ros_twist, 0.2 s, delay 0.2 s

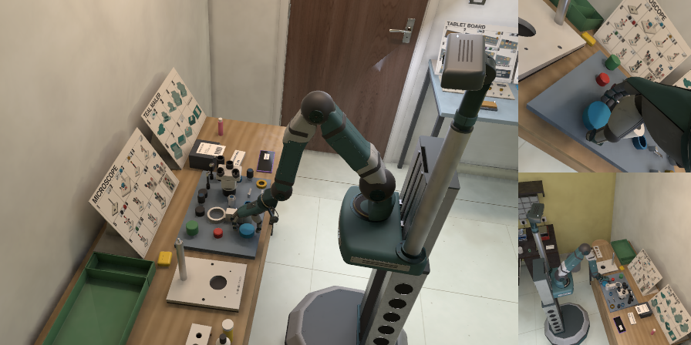R 479 16 46, 0 0 -100, 100 0 0, 65, tips 15 7 124, 24 87 126, 6 86 125. Base. Camera 276 1128 1321, 11 -74 -66, -98 -18 4

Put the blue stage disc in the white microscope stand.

twist: {linear: {x: 0.000, y: 0.000, z: 0.000}, angular: {x: 0.00, y: 0.00, z: 0.00}}
gripper: {position: 0.052}
thumb: {thumb_x: 0.000, thumb_y: 0.008, thumb_z: 0.000}
index: {index_x: 0.000, index_y: -0.014, index_z: 0.000}
middle: {middle_x: 0.000, middle_y: -0.014, middle_z: 0.000}
cmd_vel: {linear: {x: 0.000, y: 0.000}, angular: {z: 0.00}}
